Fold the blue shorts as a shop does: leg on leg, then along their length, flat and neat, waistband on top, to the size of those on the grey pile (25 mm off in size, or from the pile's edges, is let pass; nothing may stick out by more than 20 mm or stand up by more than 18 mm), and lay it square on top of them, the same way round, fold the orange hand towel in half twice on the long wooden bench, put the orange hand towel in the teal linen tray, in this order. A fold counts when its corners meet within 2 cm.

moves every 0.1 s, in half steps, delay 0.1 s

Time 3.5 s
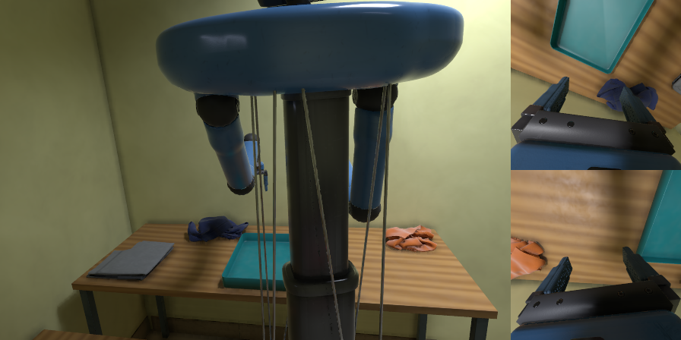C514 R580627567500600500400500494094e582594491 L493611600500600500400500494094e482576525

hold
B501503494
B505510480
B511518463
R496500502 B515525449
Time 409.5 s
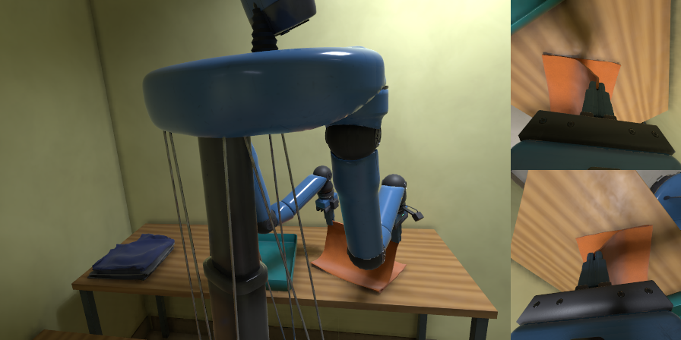C514 R622641518514598514426519436003e569609448 L573642566516598511574480564003e500612518

R514520511 L513520510498500503500
R517524514495500503500 L515522514496500505500
R519528515495500503500 L515524514496500505500
R520528516496500505500 L515526514496500505500
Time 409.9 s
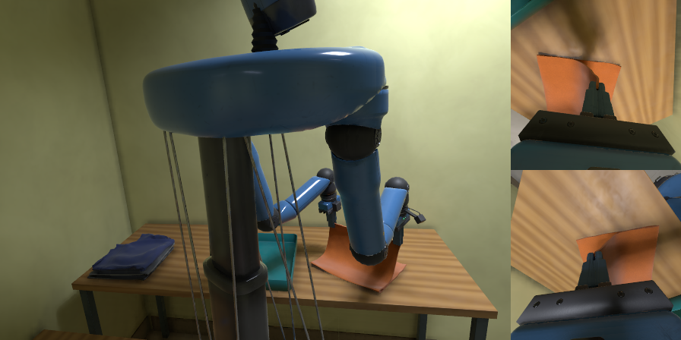C514 R624645520511599512425516436003e572608451 L575646568514599509575483565003e503611520

R519530512496500505500 L516526512496500505500
R519530512496500505500 L514528511496500505500
R516530512496500505500 L514530511496500505500
R515528514496500505500 L515530514496500505500
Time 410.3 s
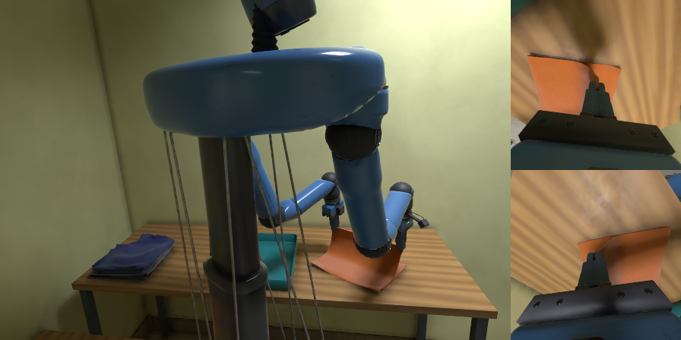C514 R629652523508599509425512435003e576605455 L578652571510599506575488565003e507609523

R516528515496500505500 L515528514496500505500
R516530515495500503500 L515530514496500505500
R515532514495500503500 L515530514496500505500
R516532512496500505500 L513530513496500505500
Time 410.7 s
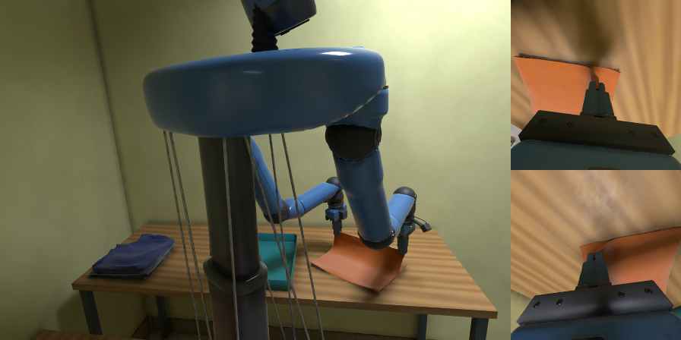C514 R633659527504600505424506435003e581601460 L582660574506600503576494565003e512607527

R517532511496500505500 L514530511496500505500
R519532512496500505500 L514530511496500505500
R519532512498500503500 L514530511498502503500
R517530511 L515530514498502503500
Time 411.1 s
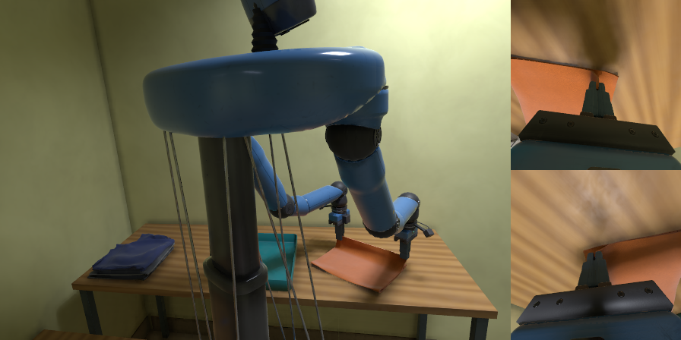C514 R636667530499600502424501435003e586596466 L585667577502600500576498565003e518603531

R517530511499500502500 L515530514
R514526511 L513526513
R511522511 L509524512
R507516508498500499500 L505516509
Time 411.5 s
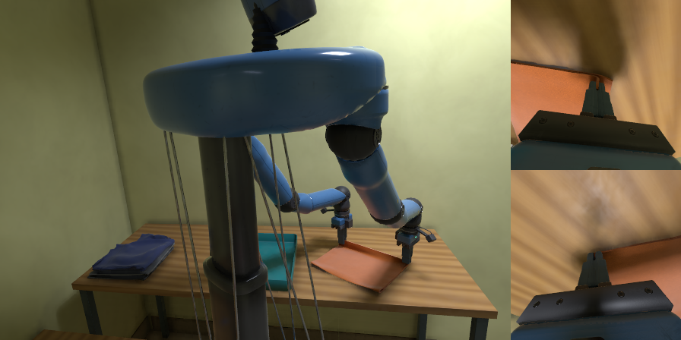C514 R639673532498600502424500435003e592589473 L588673580501600499576500565003e523599535

R505508504 L503510505499500502500
R502502501
hold
hold
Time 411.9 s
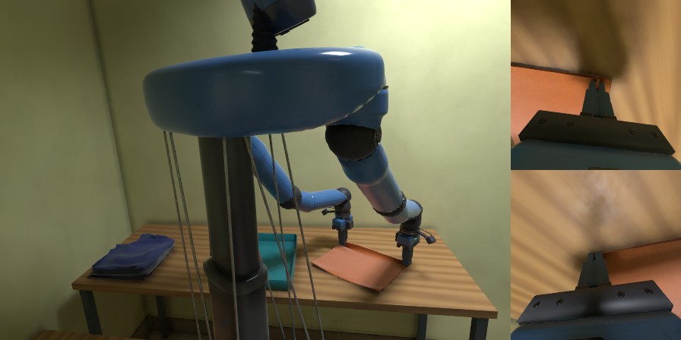C514 R640675533499600501424500435003e595584476 L590675581501600498576501565003e526597537

hold
R500500500499500502533 L500500500500500500533
hold
hold
hold
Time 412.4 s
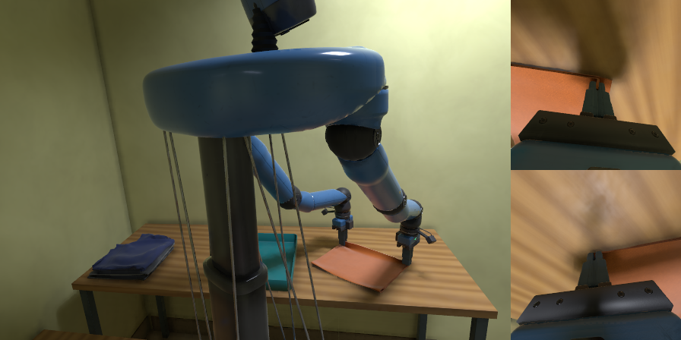C514 R640675534498600501424499435003e596583477 L590675581501600498576500565003e526597537

hold
L500500500
hold
hold
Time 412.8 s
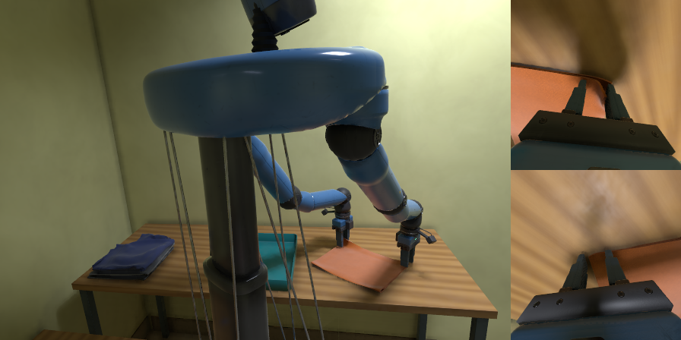C514 R640675533498600501424499435036e596583477 L590676581501600498576501565036e526597537

L500498500
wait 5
R502500501501500498500 L502498501503498500500
R503498502502500497500 L506498505504498498500
R505496507505500494500 L513496510504500495500
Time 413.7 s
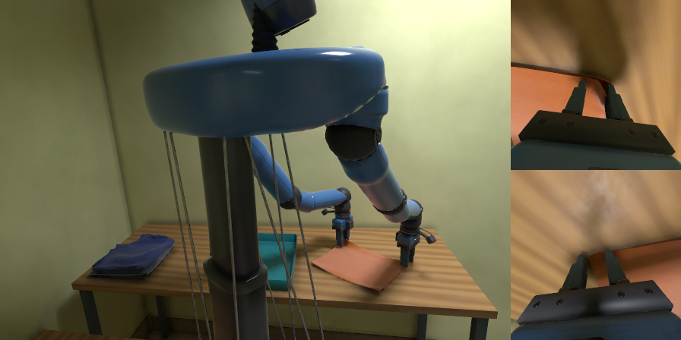C514 R640675533498600501424499435036e595583477 L590676581501600498576500565036e526597537

R510494510507500491500 L517494514506500492500
R515494514510500487500 L522494517509500489500
R516492515511500486500 L524494519510500487500
R516492515513502487500 L522494520513498487500
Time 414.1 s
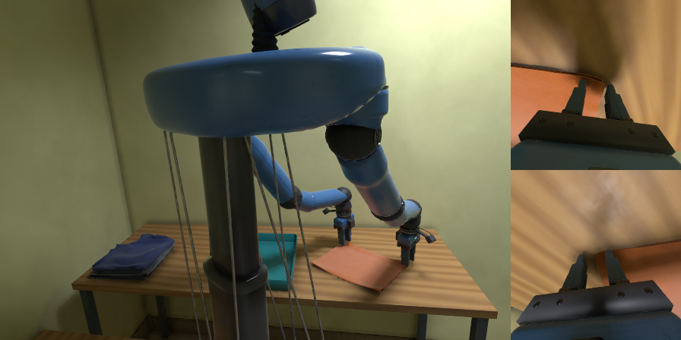C514 R642675535504600505424506435036e593587474 L593675584505600503576494565036e526597537

R517490514513502487500 L521494519513498487500
R517482508510500487500 L520486516510500487500
R515474504509500489500 L520476516509500489500
R510468503507500491500 L515470514507500491500
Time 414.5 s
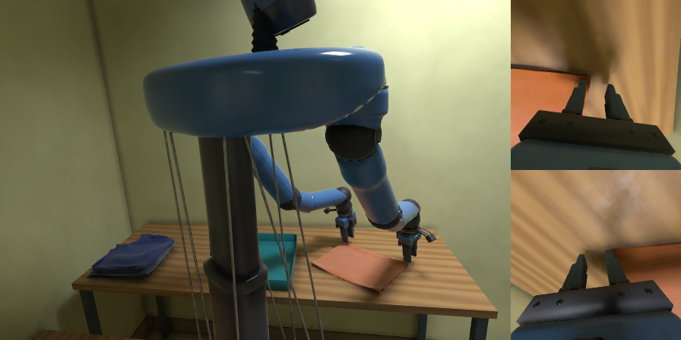C514 R646672539515598515425521437036e589592470 L598673588516598512574480565036e525598536

R509466502506500492500 L511466509507500491500
R504466501 L505464504
R501468496 L500466500
R499466492 L498466499
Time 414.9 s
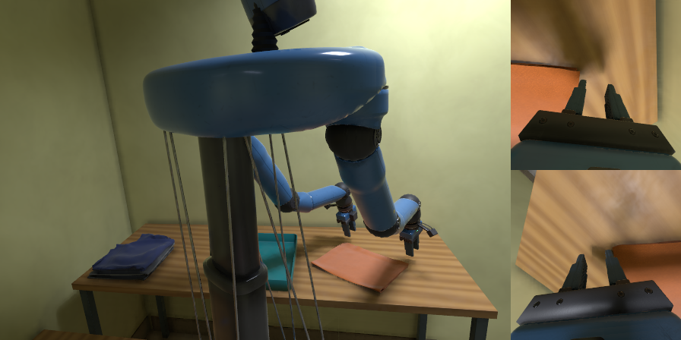C514 R648666539520596519427527438036e587596467 L601667590522596516572473564036e523600535

R497468488 L497468498
R497472485 L495468496
R496472482 L492468494
R493474479 L489470491
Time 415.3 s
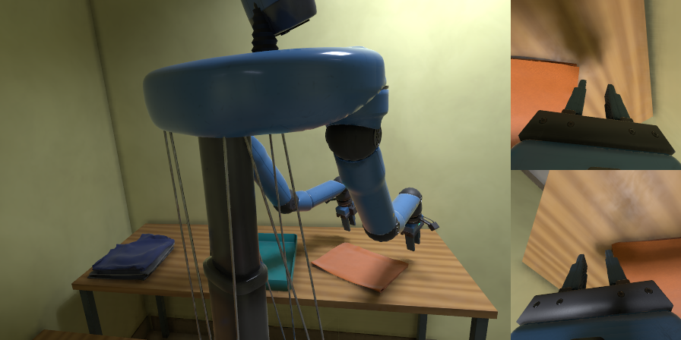C514 R648658537520596519427528438036e585598464 L600658590522596517572473564036e522601534

R493474479 L489472489
R492476481 L490474490
R492482481 L489478491
R494488488 L491486493
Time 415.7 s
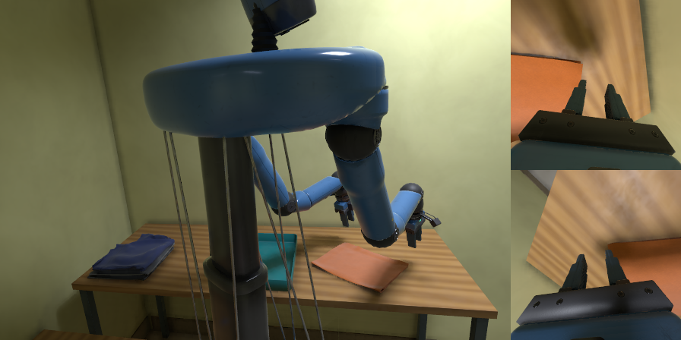C514 R647653533520596519427528438036e583601460 L598653588522596517572473564036e520602532

R498492493 L495492496
R498496496 L498496499
hold
hold
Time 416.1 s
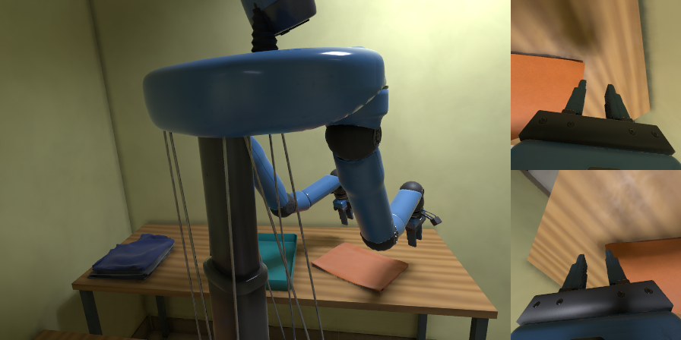C514 R646650530520596519427528438036e582602459 L597650587522596517572473564036e519603532

hold
L500498500 B500499502
B500494508
B499487518
B499480527
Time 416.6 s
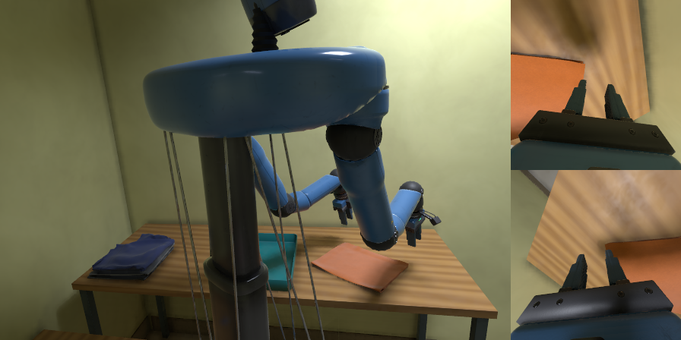C514 R645650531520596519427527437036e582602459 L596650587522596517572473564036e519603531

B499473536
B499467545
B499462553
B499458559
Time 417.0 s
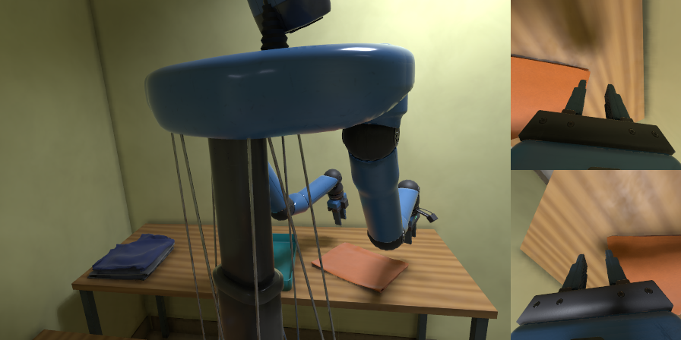C514 R643650537518596521435528430036e588602459 L588650588520596519564473572036e517603524

B499453565
B499449571
B500446575
R503500500502500501500 B500445577
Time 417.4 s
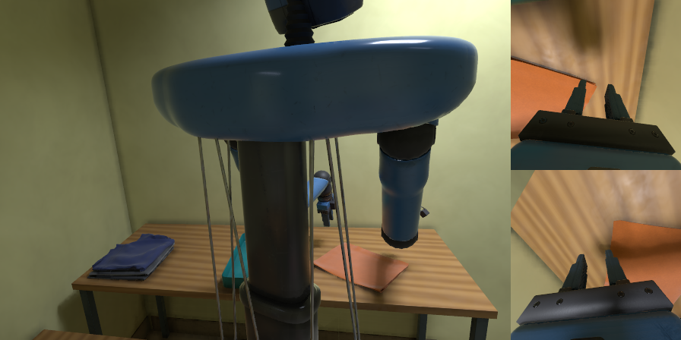C514 R637650548513596524450527418036e599602460 L572650587516596522549473583036e516603510

L503500500 B500443579
B500443580
R500500500 B501443580
B500444578
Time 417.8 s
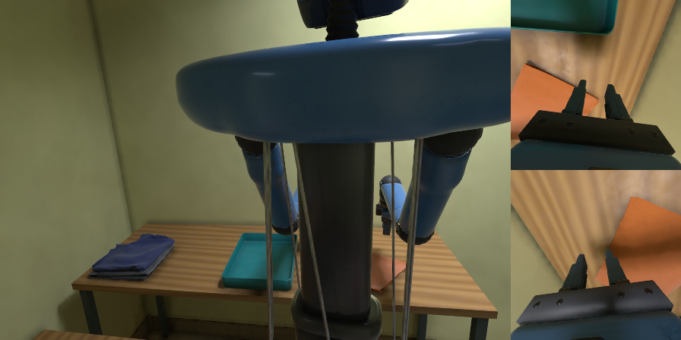C514 R627650559507596527471528409036e611602465 L556650581510596526527473592036e519603493

B500447574
B500450570
B499453566
B499457560
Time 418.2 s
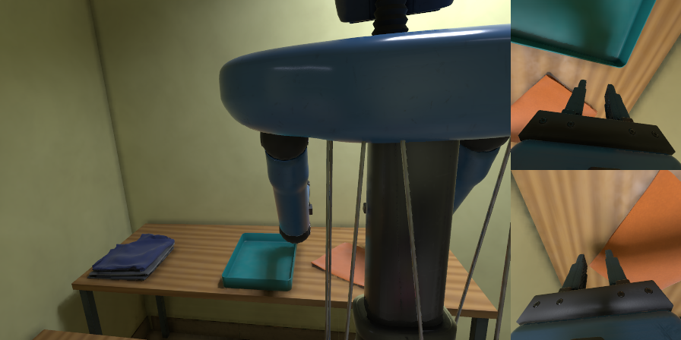C514 R617650566501596528490528404036e621602472 L542650574504596527508473596036e525603478

B499462552
B499468545
B499474537
B499481528
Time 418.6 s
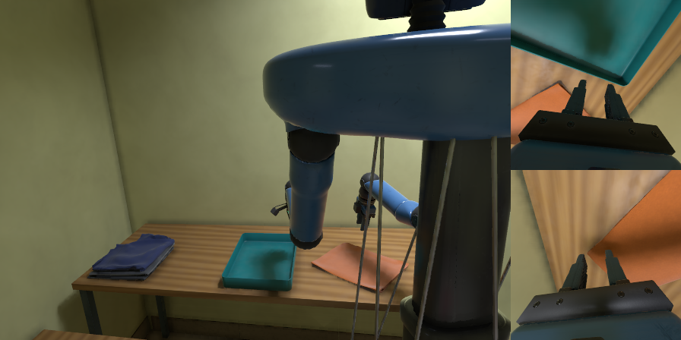C514 R606650571496596527508528404036e628602478 L532650564499596527490473596036e531603469

B499487518
B499494508
hold
hold
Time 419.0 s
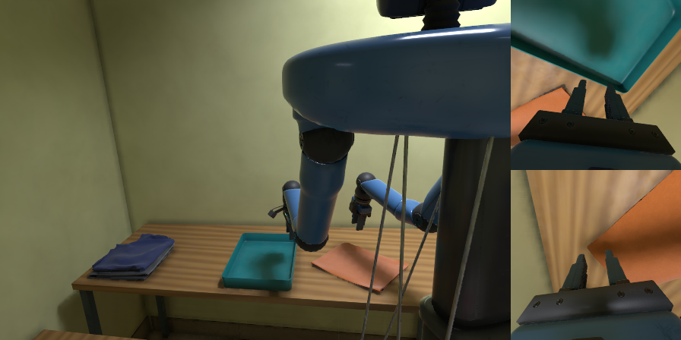C514 R603650573494596527514528405036e630602481 L529650561497596527484473595036e534603466

hold
hold
hold
R505500497500498500512 L508500493500498500512
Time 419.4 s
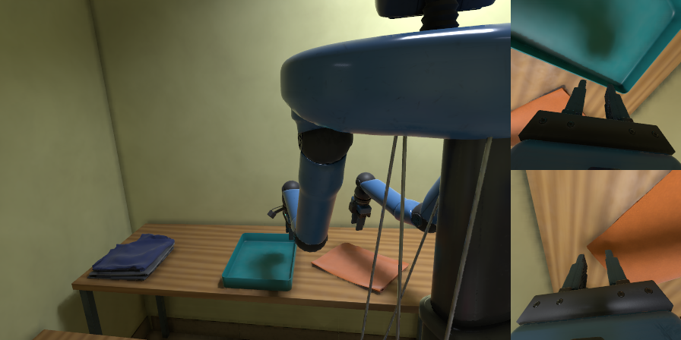C514 R602650573494596527514528405036e630602481 L528650561498596527484473595036e534603465

R507502491500496500500 L517502485500496500500
R514506483498494499500 L531506473498494499500
R520510475497490498500 L545510462498490499500
R525514469496486499500 L557512453497488500500
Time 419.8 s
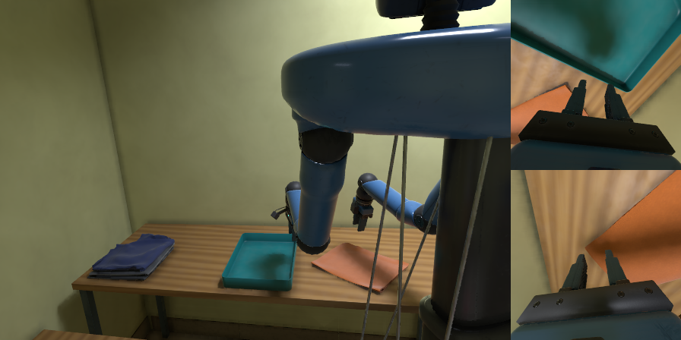C514 R604651571494596526517527405036e631603479 L532651558497596527481473595036e536604463

R530516465497486500500 L563514445496486499500
R532516462498486499500 L566516445497484498500
R532516462497484498500 L565516447497484498500
R531516463496484499500 L563516445496486499500
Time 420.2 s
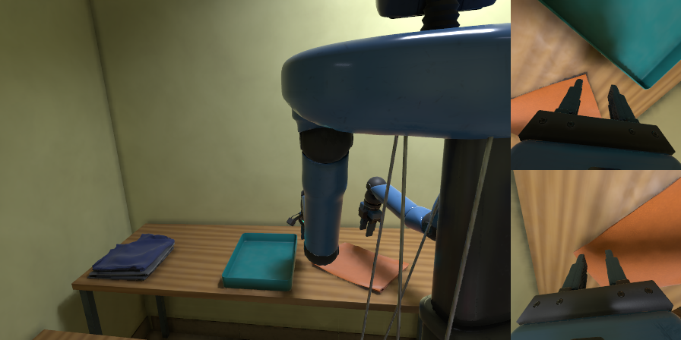C514 R609654564492597524526525407036e634606472 L544653548495597524473475593048e540608454

R530516462496484499500 L564516444497486498500
R531516463497484498500 L564518444497486498500
R531514463497486498500 L564518444494486498500
R531514463497486498500 L566516445495484496500
